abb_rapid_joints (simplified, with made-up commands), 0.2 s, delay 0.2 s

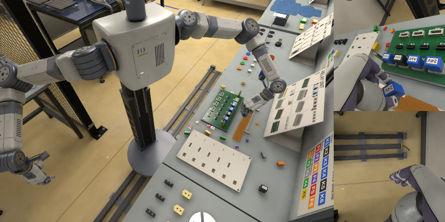R joints 107 134 -129 102 71 -75 -5, 62 -582 101, -66 24 -71, 67 -24 -71, 96, tips 15 -12 123, 21 106 124, 4 106 125, -13 107 122, -28 104 102. L joints 60 67 -91 74 124 -74 -121, 422 416 85, 1 -1 -100, 41 91 -1, 8, tips 15 -31 124, 15 -61 126, 6 -45 63, -10 -43 56, -22 -42 51. Torso joints 820. Base. Camera 672 -330 910, -51 37 -78, 61 79 -2
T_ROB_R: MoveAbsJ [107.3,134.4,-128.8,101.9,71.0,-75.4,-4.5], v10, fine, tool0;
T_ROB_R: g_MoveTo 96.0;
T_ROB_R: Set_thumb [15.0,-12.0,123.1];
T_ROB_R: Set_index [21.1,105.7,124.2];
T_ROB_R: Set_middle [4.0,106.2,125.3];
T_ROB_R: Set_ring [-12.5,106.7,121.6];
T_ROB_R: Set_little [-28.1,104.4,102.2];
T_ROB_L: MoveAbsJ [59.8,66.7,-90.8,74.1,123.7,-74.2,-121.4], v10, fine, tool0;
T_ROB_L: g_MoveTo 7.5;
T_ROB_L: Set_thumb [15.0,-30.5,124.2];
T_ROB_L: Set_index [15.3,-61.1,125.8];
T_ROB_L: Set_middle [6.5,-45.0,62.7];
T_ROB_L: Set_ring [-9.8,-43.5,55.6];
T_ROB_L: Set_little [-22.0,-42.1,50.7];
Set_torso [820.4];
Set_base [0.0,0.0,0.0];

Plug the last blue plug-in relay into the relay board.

T_ROB_R: MoveAbsJ [107.2,134.4,-128.6,102.0,71.1,-75.6,-4.5], v10, fine, tool0;
T_ROB_R: Set_thumb [14.9,-11.9,123.1];
T_ROB_L: MoveAbsJ [61.2,73.4,-96.7,78.7,111.5,-85.9,-148.6], v300, fine, tool0;
T_ROB_L: g_MoveTo 0.0;
T_ROB_L: Set_thumb [15.9,-45.3,119.5];
T_ROB_L: Set_index [17.4,-46.8,120.9];
T_ROB_L: Set_middle [6.4,-45.0,62.6];
T_ROB_L: Set_ring [-9.9,-42.9,55.8];
T_ROB_L: Set_little [-21.5,-41.7,50.7];
Set_torso [818.9];
